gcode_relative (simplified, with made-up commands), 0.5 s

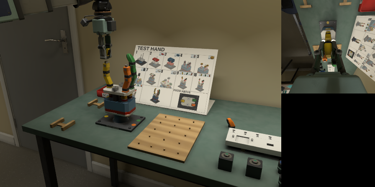R 569 -289 283, 0 0 -100, 100 2 0, 21. Base. Camera -176 -850 456, 82 45 -35, 47 -88 -2

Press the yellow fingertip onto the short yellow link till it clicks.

G91 G1 X0.5 Y0.0 Z-13.7 A0.0 B0.0 C0.0 S0.3
